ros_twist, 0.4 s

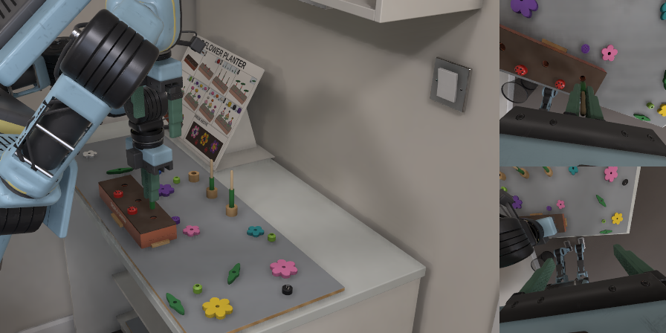R 375 -214 335, 0 0 -100, 0 -100 0, 110. L 431 -87 109, 0 0 -100, 0 -100 0, 11. Base. Camera -214 -1161 784, 59 68 -44, 76 -65 1

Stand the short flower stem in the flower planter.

right_twist: {linear: {x: 0.000, y: 0.000, z: 0.000}, angular: {x: 0.00, y: 0.00, z: 0.00}}
right_gripper: {position: 0.110}
left_twist: {linear: {x: 0.004, y: 0.000, z: -0.012}, angular: {x: 0.00, y: 0.00, z: 0.00}}
left_gripper: {position: 0.000}
cmd_vel: {linear: {x: 0.000, y: 0.000}, angular: {z: 0.000}}
